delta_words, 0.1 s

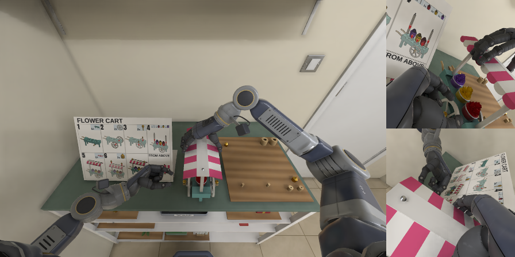R 31 390 320, -3 100 -5, -100 -3 0, 96, tips 15 -20 119, 22 113 120, 4 113 122, -12 112 119, -28 105 102. L -89 460 246, 97 26 -2, -2 0 -100, 14, tips 15 -26 124, 15 -68 126, 7 -44 74, -10 -40 66, -22 -40 59. Base. Head 0 41. Camera 609, 0 66 75, 100 0 0

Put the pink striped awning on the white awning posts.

R right 1 down 2t499510503i500491503m499496501r501496501 L right 0 open 1t500500500i500500500m499500500r500500500l500500500 B500500500
